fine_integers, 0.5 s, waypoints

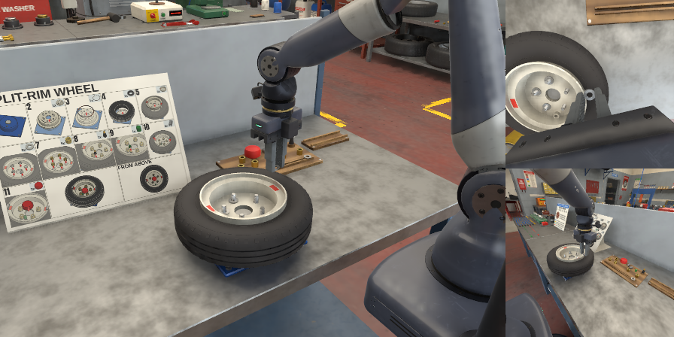R 453 157 135, 0 0 -100, 22 -98 1, 21. Base. Camera -202 661 573, 73 -49 -48, -55 -83 2
45341,15734,13523,31175,3415,57,2069,0,0,0

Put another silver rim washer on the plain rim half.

39297,22700,11993,31223,3430,4,14,-2,-2,0
